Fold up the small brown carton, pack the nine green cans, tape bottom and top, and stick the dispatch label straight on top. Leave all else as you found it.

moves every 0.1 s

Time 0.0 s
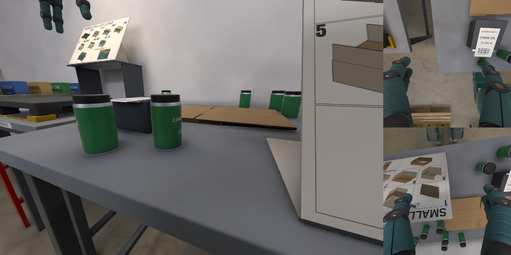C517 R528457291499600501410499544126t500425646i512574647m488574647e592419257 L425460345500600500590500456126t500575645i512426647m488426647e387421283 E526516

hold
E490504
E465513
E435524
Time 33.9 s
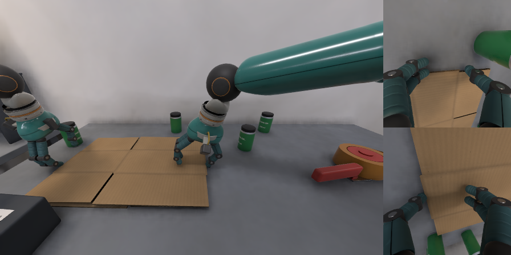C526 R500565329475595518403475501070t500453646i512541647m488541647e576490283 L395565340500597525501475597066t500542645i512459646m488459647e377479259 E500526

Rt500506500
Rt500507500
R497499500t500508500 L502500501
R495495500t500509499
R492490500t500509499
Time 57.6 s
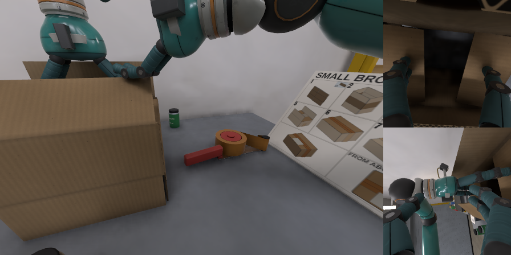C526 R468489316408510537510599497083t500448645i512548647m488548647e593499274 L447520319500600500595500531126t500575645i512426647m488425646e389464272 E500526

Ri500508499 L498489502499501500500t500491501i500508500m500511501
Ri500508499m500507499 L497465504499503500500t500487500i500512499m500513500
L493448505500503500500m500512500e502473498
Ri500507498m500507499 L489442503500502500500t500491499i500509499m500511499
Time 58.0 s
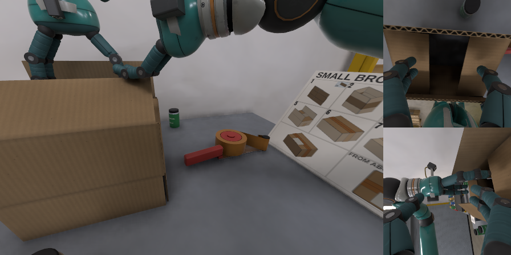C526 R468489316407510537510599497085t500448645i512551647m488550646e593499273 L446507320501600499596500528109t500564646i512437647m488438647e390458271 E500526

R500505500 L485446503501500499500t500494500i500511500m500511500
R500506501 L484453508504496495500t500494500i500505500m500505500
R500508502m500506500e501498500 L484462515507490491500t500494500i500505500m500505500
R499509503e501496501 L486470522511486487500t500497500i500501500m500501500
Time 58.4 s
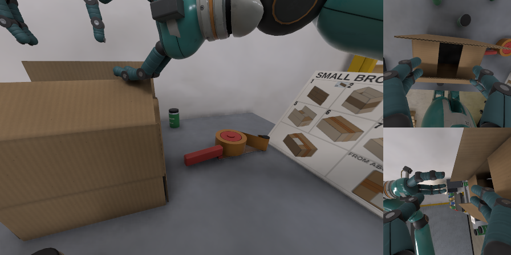C526 R468490316407510537510600497086t500448645i512551646m488552646e593498274 L439486324508600506593491534093t500556646i512445647m488446647e387450267 E500526

R499509504m500505500 L488474526513483484500t500496501i500509500m500509500
R500509504 L488476527514482483500t500501500i500503500m500502500
R500510503m500503499 L491482524515482483500t500499500m500502500
R500510503 L498494517515482484500t500489499i500507500m500507500
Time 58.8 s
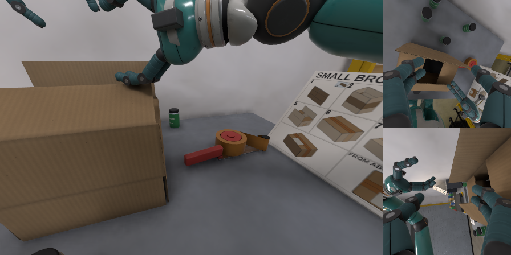C526 R468492317407510537510599497087t500448645i512552646m488553647e592497274 L435475335527591530576460552087t500554646i512450647m488451647e380450260 E500526

R500511503i500504499m500502499 L504503512514482484500t500498500i500499500m500498500
R500511502i500504500 L507508511514482483500
R500511502m500502500 L507509511515482483500t500504500
R500511503i500504500 L508509510515483483500
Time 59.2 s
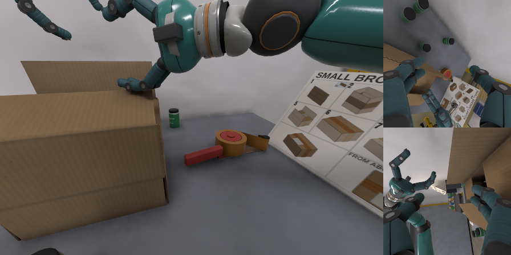C526 R467495318407510537510599497086t500448645i512552647m488552646e592498274 L438477341535574557547433558085t500552646i512450647m488450647e372454252 E500526

R499515503 L507511507512486486500
R499522503i500503499 L505516504508491490500
R500523502e499508497 L503518502504495494500
R500516501i500502499e499505498 L502519500
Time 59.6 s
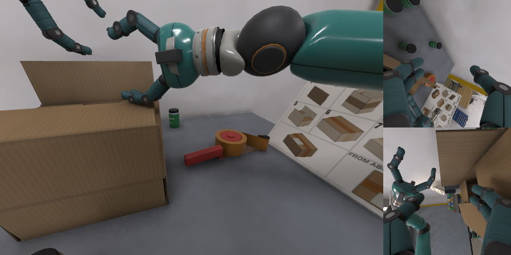C526 R467502320407510537510599497086t500448645i512552647m488551647e591501273 L440483344536560572526420554086t500552646i512449647m488449647e369459247 E500526

R500508500 L502516496
Ri500501500 L502514491500500500500
R500500499 L503510487
R500494499i500501500 L506510482e496496491
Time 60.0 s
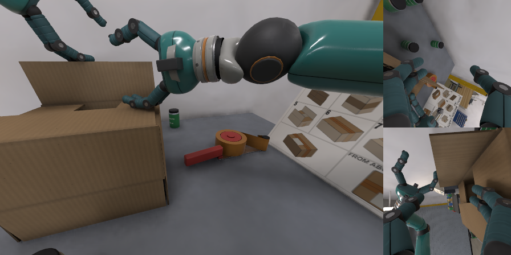C526 R467503320408510537510599497086t500448645i512553646m488551647e592501273 L441487340536559572526419553083t500552646i512449647m488455647e367460245 E500526

R500485498499500500500 L507510482m500492500
R501477495i500499500m500503499 L506509484m500489500
R503473491 L505508486m500487500
R504471487 L504508488m500486499
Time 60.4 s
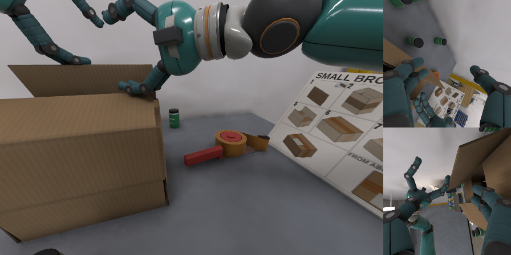C526 R468494317408511537510599496087t500448645i512553646m488552646e593496274 L443489333536559572526420553082t500552646i512450647m488457647e366458242 E500526

R510472484i500499500e510492498 L504508490m500485499
R518473483m500500499 L503510490m500484498
R524476484i500499500m500498500 L503513489m500484498
R525478486500500500500 L503516488
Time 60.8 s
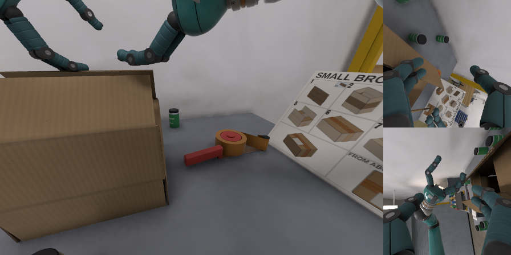C526 R475482310408511537510599496087t500448645i512552646m488553646e600490272 L444492329536559572526419553084t500552646i512450647m488452647e365458240 E500526

R518486490m500498501 L503523487m500486498
R508494496 L503531486
L501530489m500489498
L500522494m500491498
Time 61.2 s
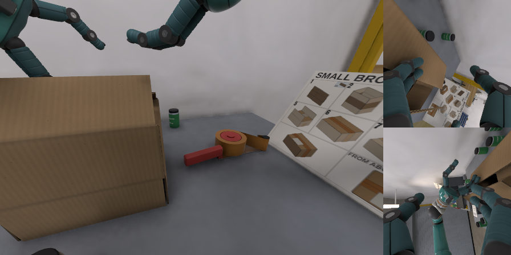C526 R480478307408511537510599496086t500448645i512552646m488551646e605486269 L446501324536559572526419553087t500552646i512449647m488447647e364462238 E500526

L498501503m500492498
L495473513
L494452518m500494499e504479503
L495445517m500497500e506478505
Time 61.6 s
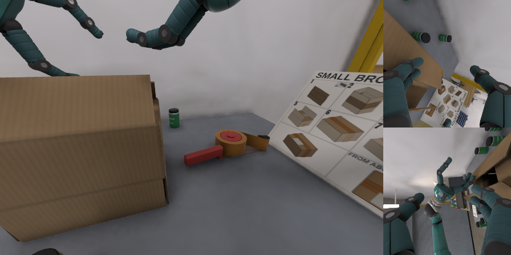C526 R480478307408511537510599496086t500448645i512552646m488551647e605486269 L445492327536559572526419554090t500552646i512449647m488441645e365458239 E500526

L496456512m500502501
L499479505m500507501
Lm500508501
hold
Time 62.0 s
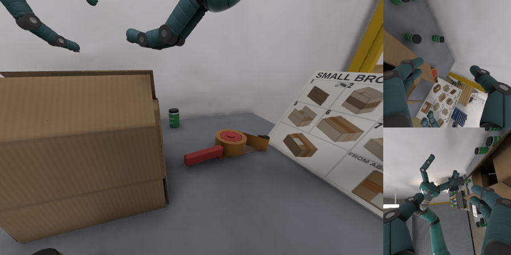C526 R480478307408511537510599496086t500448645i512552646m488551647e605486269 L444480330536560572526420554087t500552646i512449647m488445646e366454240 E500526

hold
Lm500502500
hold
L498501500
hold
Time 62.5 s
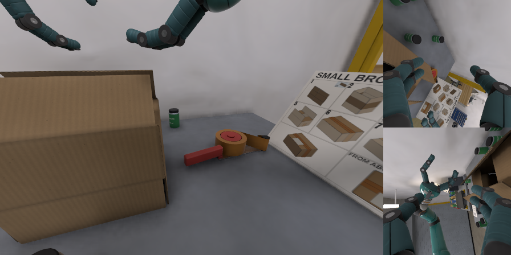C526 R480478307408511537510599496086t500448645i512552646m488551647e605486269 L444481330536559572526420553086t500552646i512449647m488449646e366454240 E500526

hold
hold
B499499502
B497497508
B495493518
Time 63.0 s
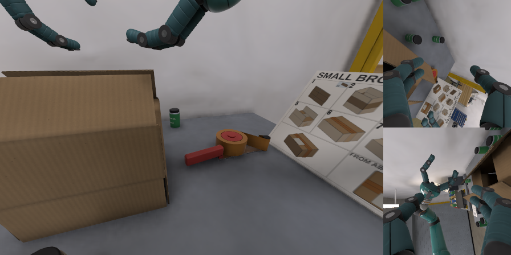C526 R480479307408511537510599496086t500448645i512552646m488551647e606486269 L443481330536559572526420554086t500552646i512449647m488449646e366454240 E500526

B492489528
B489486537
L501500500 B487483544
B485479552
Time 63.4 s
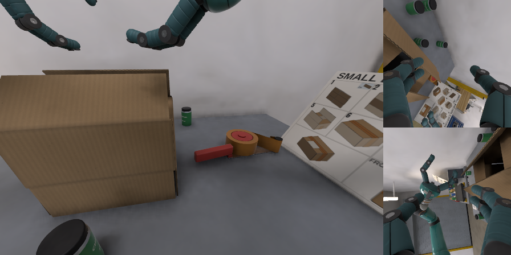C526 R480479307408511537510599496086t500448645i512552646m488551647e605486270 L443481330536559572526420553086t500552646i512449647m488449646e366454237 E500526

B483476559
B482474565
B481472570
B480470575
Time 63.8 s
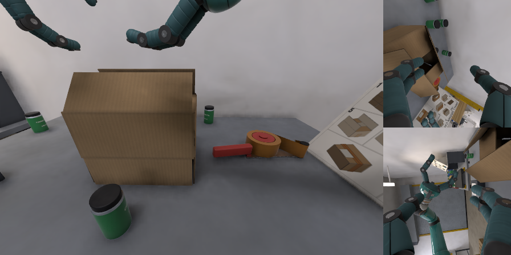C526 R480478307408511537510599496086t500448645i512552646m488551647e605486271 L443481330536559572526419553086t500552646i512449647m488449646e366454235 E500526

B479469578
B478468580
B477468581
B478468580
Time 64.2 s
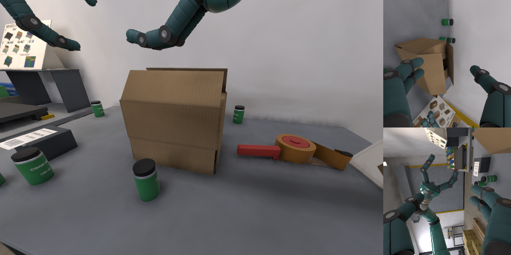C526 R480479307408511537510599496086t500448645i512552646m488551647e605486271 L443481330536559572526419553086t500552646i512449647m488449646e366454234 E500526

B479469578
B479470576
B480471573
B481473568
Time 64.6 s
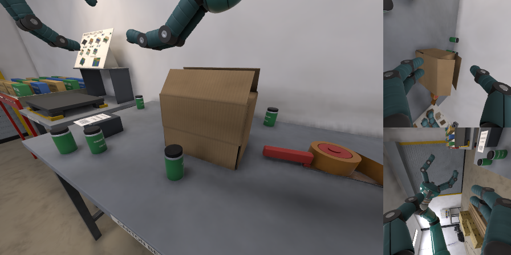C526 R480479307408511537510599496086t500448645i512552646m488551647e605486270 L443481330536559572526419553086t500552646i512449647m488449646e366454240 E500526

B482475562
B484478555
B487481548
B489484540
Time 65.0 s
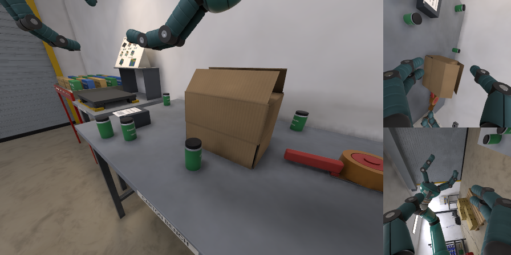C526 R480478307408511537510599496086t500448645i512552646m488551647e605486270 L443481330536559572526419553086t500552646i512449647m488449646e366454240 E500526

B491488532
B493492523
B496495513
hold
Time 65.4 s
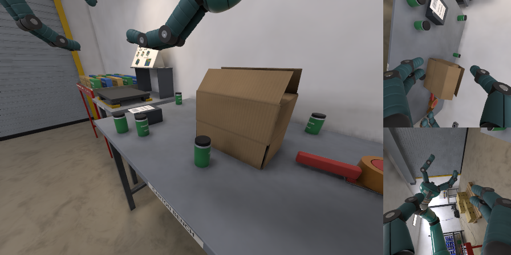C526 R480478307408511537510599496086t500448645i512552646m488551647e605486270 L443481330536559572526419553086t500552646i512449647m488449646e366454240 E500526

hold
hold
hold
hold
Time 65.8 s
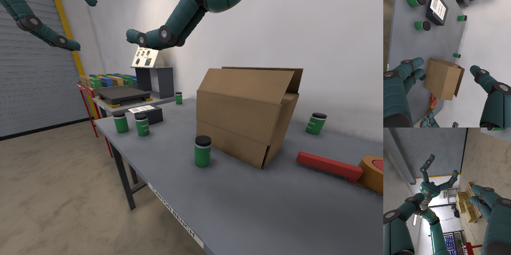C526 R480479307408511537510599496086t500448645i512552646m488551647e606486269 L443481330536559572526420553086t500552646i512449647m488449646e366454240 E500526

hold
hold
R514501501495504500500t500501500i500498500m500498500
R529501501489508500500t500509500i500489500m500490500
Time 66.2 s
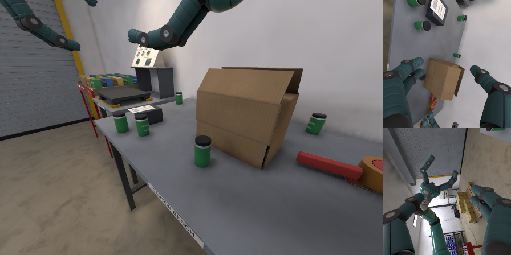C526 R482479307409512539510599493085t500448645i512551646m488551647e607486268 L443481330536559572526420554086t500552646i512449647m488449646e366454240 E500526

R544502502484513499500t500511500i500487500m500488500
R554504503480516498500t500510500i500489500m500489500
R558506504478518498500t500506500i500495500m500495500e535477464
R558509505478518498500t500496500e531474462
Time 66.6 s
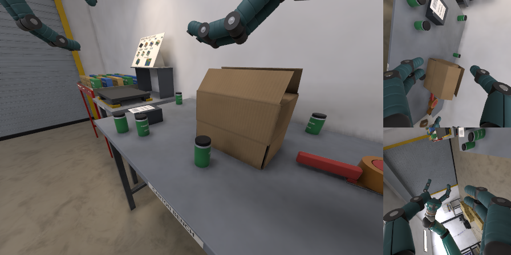C526 R505481309420526553506593463062t500459646i512539646m488539647e621479255 L443481330536559572526419553086t500552646i512449647m488449646e366454240 E500526

R557513505479517498500t500507499i500491499m500491499
R556515505480517497500t500503500i500498500m500498500
R554517506481516496500t500510499i500495500m500495500
R554520507482515496500t500499500i500503500m500503500
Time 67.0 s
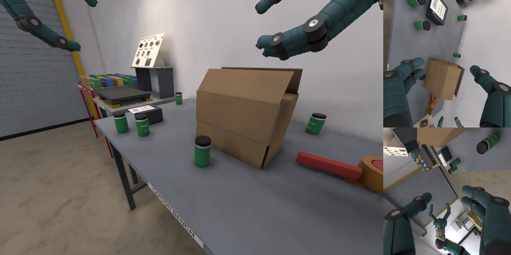C526 R530488311436547561496577437054t500463645i512535646m488535646e631466238 L443481330536559572526420553086t500552646i512449647m488449646e366454240 E500526

R554523507482514497500i500503500m500503500
R553525506483514497500
R552527506484513496500
R550528507484512496500
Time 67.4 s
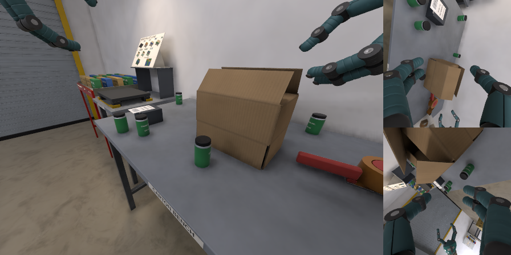C526 R551497314449563559486561422058t500462645i512537646m488537646e634458226 L443481330536559572526420553086t500552646i512449647m488449646e366454240 E500526

R549530507484512496500
R549532506484512496500
R548534506483512496500
R546536506483512496500
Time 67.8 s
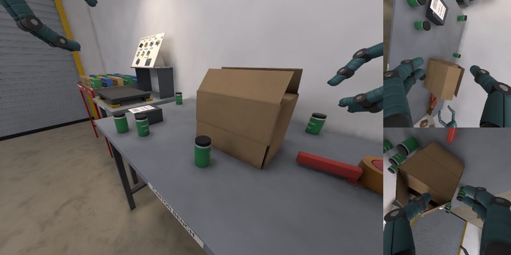C526 R573511316462578549473542413058t500462645i512537646m488537646e635458225 L443481330536559572526420553086t500552646i512449647m488449646e366454240 E500526

R544539505483512496500
R541541505482512495500
R537545505481513495500
R531546505480514495500
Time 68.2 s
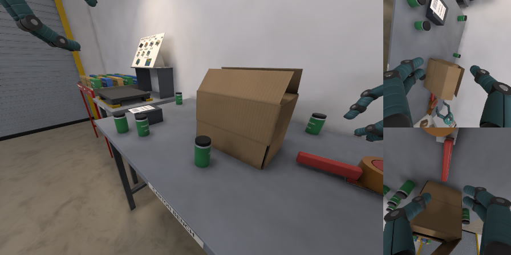C526 R592529318475591532459520411058t500462645i512537646m488537646e634467232 L443481330536559572526420553086t500552646i512449647m488449646e366454240 E500526

R520540504482512496500e490522528
R510530503486509497500e490516524
R503516501492505498500
R501504500
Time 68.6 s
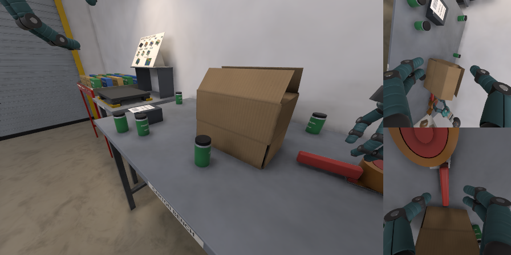C526 R600545319482598511445500416058t500462645i512537646m488537646e630474241 L443480330536559572526420553086t500552646i512449647m488449646e366454240 E500526

hold
R500501500
R500503501t500504500i500496500m500496500
R503514500500501500500t500507500i500494500m500494500
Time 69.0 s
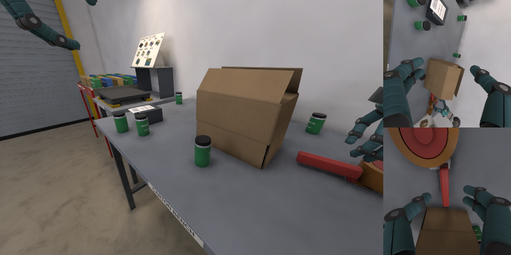C526 R600546319483598511445500416057t500462645i512537646m488537646e630474241 L443480330536559572526420553086t500552646i512449647m488449646e366454240 E500526

R506527499i500495500m500495500
R506533499t500502500i500498500
R504532500500501500500t500505500i500496500m500495500
R501527500i500496500
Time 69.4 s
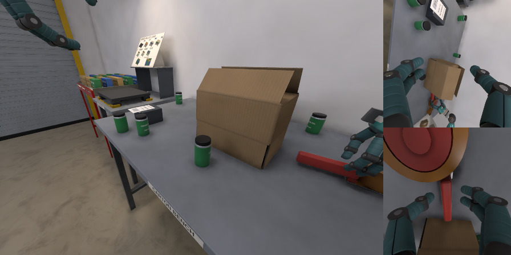C526 R602557318483598511444499417048t500467645i512532646m488532646e629480242 L443481330536559572526420554086t500552646i512449647m488449646e366454240 E500526

R500520500i500496500m500496500
R500510500t500505499i500496500m500496500
Rt500513497i500490498m500490498
R500501500t500502500i500499500m500499500
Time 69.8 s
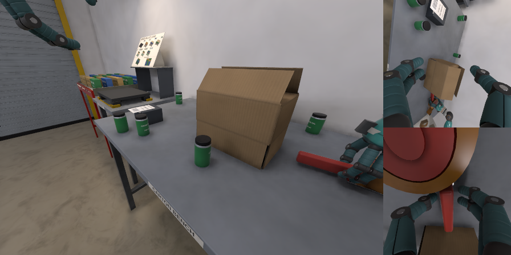C526 R602564318483598511444500417032t500476644i512526646m488525646e629483243 L443480330536559572526420553086t500552646i512449647m488449646e366454240 E500526

Rt500496501
hold
Ri500502501
Rt500504500i500496500m500496500
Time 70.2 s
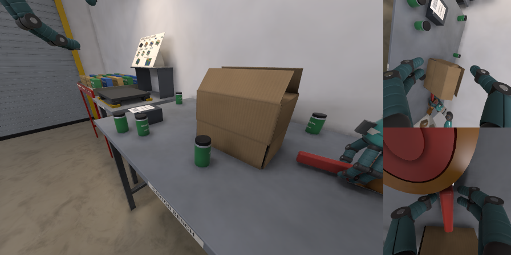C526 R602564318483598511444500417036t500473645i512527646m488526646e629483243 L443480330536559572526420553086t500552646i512449647m488449646e366454240 E500526

Rt500504500i500496500
Rt500504500i500495500
Rt500504500i500496500m500496500
Rt500504500i500496500m500496500
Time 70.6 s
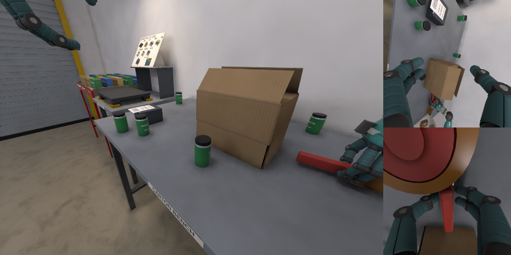C526 R602564318483598511444500417027t500477645i512522646m488522646e629483243 L443481330536559572526420553086t500552646i512449647m488449646e366454240 E500526

Rt500504500i500496500m500496500
Rt500504500i500496500m500496500
Rt500504500i500496500m500496500
Rt500499500i500496500m500496500
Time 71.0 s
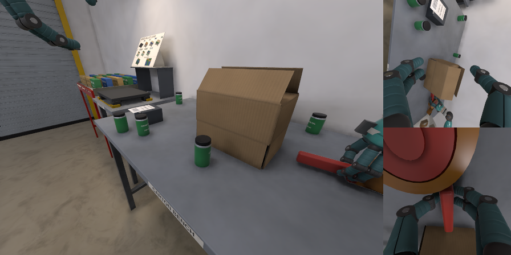C526 R602564318483598511444500417019t500481646i512518647m488517647e629483243 L443481330536559572526420553086t500552646i512449647m488449646e366454240 E500526

Rt500501500i500499500m500499500
Rt500509497i500494498m500494498
Rt500519492i500488495m500488495
Rt500524489i500483493m500483493
hold
R500497498503500499500m500483493
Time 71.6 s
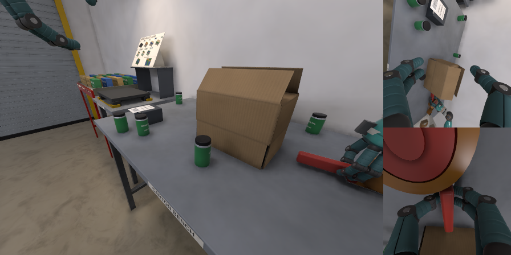C526 R602564318483598512444500417016t500483645i512516646m488516646e629483243 L443481330536559572526420553086t500552646i512449647m488449646e366454240 E500526

R500492496508500498500i500483493
R500485494515500497500
R499480491520500496500
R499478488523500496500
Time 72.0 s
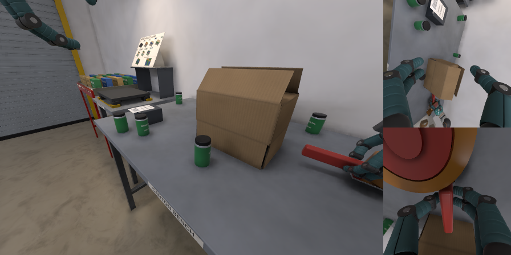C526 R602558316488593535444523420016t500483645i512516646m488516646e634477233 L443480330536559572526419553086t500552646i512449647m488449646e366454240 E500526

R498479486524500496500
R497481485522500496500
R496484485520500496500
R497486485519500496500e504495474
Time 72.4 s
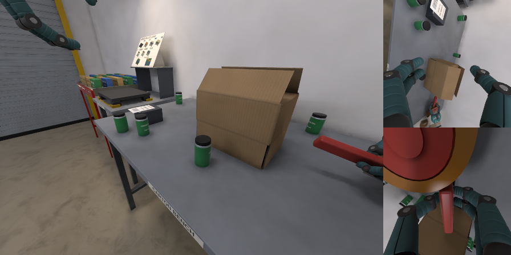C526 R601550310493578562447550432016t500483645i512516646m488516646e637466219 L443481330536559572526420553086t500552646i512449647m488449646e366454240 E500526

R497486485519500496500e504502474
R498486485518500496500
R497485485518500496500
R497482484520500496500
